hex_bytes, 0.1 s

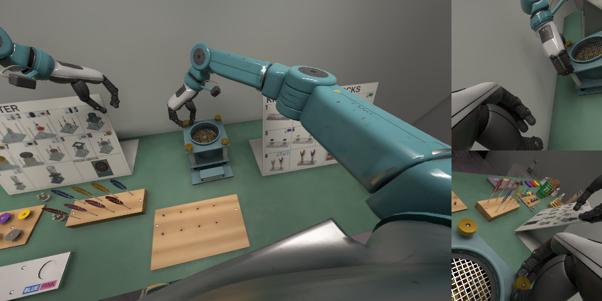R -148 380 418, 1 100 0, -95 1 -31, 17, tips 15 28 124, 21 59 126, 4 60 125. L -358 283 385, 0 100 0, -57 0 -82, 19, tips 15 -30 125, 21 -64 126, 4 -64 125. Base. Head -19 53. Camera 536, 0 80 61, 100 0 0

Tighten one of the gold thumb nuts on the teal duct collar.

8008047FB809803927FB0800800800800800800800800800800800800800800800CBF800800800800800800800800800800800800800800
